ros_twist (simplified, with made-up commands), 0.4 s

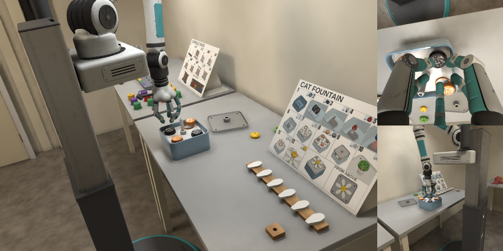R 284 141 138, 0 0 -100, 93 36 0, 44, tips 0 -29 147, 28 -9 147, 18 24 147, -18 25 147, -29 -10 147. Base. Camera -122 -983 686, 36 82 -45, 87 -46 -14

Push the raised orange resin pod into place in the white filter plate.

twist: {linear: {x: 0.114, y: 0.030, z: 0.021}, angular: {x: -0.01, y: 0.00, z: -0.34}}
gripper: {position: 0.011}
thumb: {thumb_x: 0.000, thumb_y: 0.035, thumb_z: 0.000}
index: {index_x: -0.031, index_y: 0.010, index_z: 0.001}
middle: {middle_x: -0.020, middle_y: -0.026, middle_z: 0.000}
ring: {ring_x: 0.021, ring_y: -0.029, ring_z: 0.000}
little: {little_x: 0.034, little_y: 0.012, little_z: 0.000}
cmd_vel: {linear: {x: 0.000, y: 0.000}, angular: {z: 0.000}}
